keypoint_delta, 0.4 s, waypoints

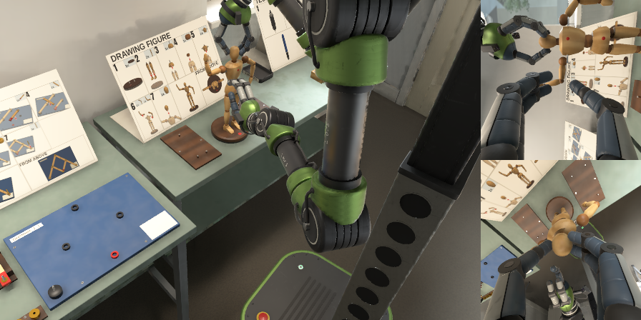R 23 669 1157, 3 100 0, 97 -2 23, 22, tips 0 -20 145, 12 19 146, -12 20 147. L 26 723 1025, -41 -9 91, -13 99 4, 25, tips 0 22 146, 12 -21 146, -12 -21 147. Base. Camera 990, 4 70 72, 100 -6 0

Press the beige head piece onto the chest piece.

R499501500489501497514500504t500492500i500509500m500508500 L500500500501496500499505500t500500500i500500500m500500500 B500500500
